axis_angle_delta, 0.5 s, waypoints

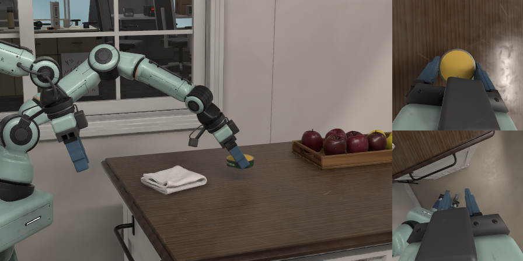R 346 -25 182, 26 18 -95, 57 -82 0, 35. L 522 518 68, 47 32 -82, 56 -83 0, 82. Camera 1193 -1156 617, -43 87 -25, 90 44 1

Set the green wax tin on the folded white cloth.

right position: 0.0 0.0 0.0
left position: -12.0 -9.1 -0.1; rotation: -0.22 0.08 -0.97 3.3; gripper: 7.9
